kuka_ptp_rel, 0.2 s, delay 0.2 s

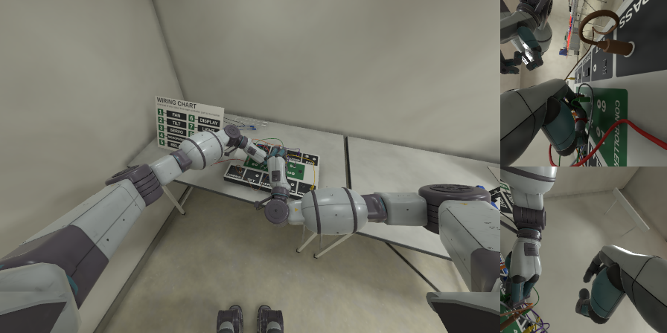R joints 64 43 -102 120 -55 -101 77, 613 -142 212, 83 -45 -33, 48 28 83, 6, tips 24 39 133, 26 77 135, 9 54 93. L joints 66 20 -70 61 121 -60 -145, 747 -101 57, 41 -63 -66, 79 60 -8, 0, tips 20 -45 132, 27 -69 136, 9 -56 79. Torso joints 546. Base. Head 0 51. Camera 134 0 739, 63 0 -78, 0 -100 0

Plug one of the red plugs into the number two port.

R: GRIP(6.4)
L: PTP_REL {A1 0.07, A2 0.09, A3 0.02, A4 0.22, A5 -0.04, A6 0.01, A7 0.22}
L: SET_thumb({thumb_x -0.5, thumb_y 4.5, thumb_z 2.7})
L: SET_index({index_x -1.0, index_y -5.3, index_z 2.5})
L: SET_middle({middle_x 0.0, middle_y 0.6, middle_z 3.0})
